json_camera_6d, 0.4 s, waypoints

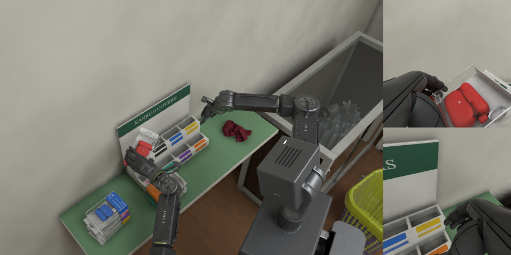R 49 -39 1520, -50 69 52, 11 -54 83, 50, tips 13 9 105, 17 71 106, 3 73 106, -11 74 102, -23 75 92. L -196 102 1331, -31 -33 89, 78 44 43, 81, tips 12 11 102, 18 -85 105, 3 -83 106, -11 -82 102, -23 -84 88. Base. Camera 2207, 3 -65 -76
{"right": {"position": [0.049, -0.039, 1.520], "rotation": [-0.858, -0.475, -0.195, 0.112, -0.543, 0.832], "gripper": 0.050, "thumb": [0.013, 0.009, 0.105], "index": [0.017, 0.071, 0.106], "middle": [0.003, 0.073, 0.106], "ring": [-0.011, 0.074, 0.102], "little": [-0.023, 0.075, 0.092]}, "left": {"position": [-0.196, 0.102, 1.331], "rotation": [0.539, -0.834, -0.120, 0.785, 0.445, 0.432], "gripper": 0.081, "thumb": [0.012, 0.011, 0.102], "index": [0.018, -0.085, 0.105], "middle": [0.003, -0.083, 0.106], "ring": [-0.011, -0.082, 0.102], "little": [-0.023, -0.084, 0.088]}, "base": [0.000, 0.000, 0.000]}

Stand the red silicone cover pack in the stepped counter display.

{"right": {"position": [-0.036, -0.025, 1.442], "rotation": [-0.798, -0.519, -0.306, -0.028, -0.476, 0.879], "gripper": 0.056, "thumb": [0.013, 0.005, 0.105], "index": [0.017, 0.073, 0.106], "middle": [0.003, 0.074, 0.106], "ring": [-0.011, 0.074, 0.102], "little": [-0.023, 0.075, 0.092]}, "left": {"position": [-0.203, 0.094, 1.325], "rotation": [0.537, -0.831, -0.149, 0.774, 0.414, 0.479], "gripper": 0.067, "thumb": [0.009, 0.000, 0.104], "index": [0.018, -0.078, 0.106], "middle": [0.004, -0.069, 0.106], "ring": [-0.010, -0.076, 0.102], "little": [-0.023, -0.081, 0.089]}, "base": [0.000, 0.000, 0.000]}
